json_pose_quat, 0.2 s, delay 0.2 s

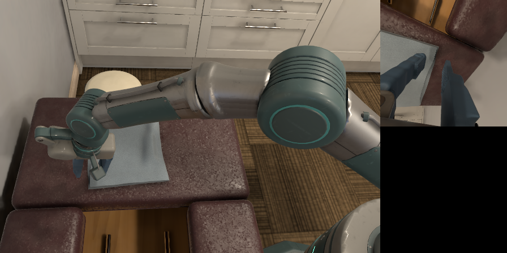R 731 293 61, 23 11 -97, 59 77 23, 39. Camera 327 482 786, 32 -53 -79, -77 -63 11
{"arm": {"position": [0.731, 0.293, 0.061], "rotation": [0.091, 0.323, 0.937, 0.092], "gripper": 0.039}}

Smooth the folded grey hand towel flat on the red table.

{"arm": {"position": [0.707, 0.235, 0.089], "rotation": [0.026, 0.114, 0.991, 0.064], "gripper": 0.057}}
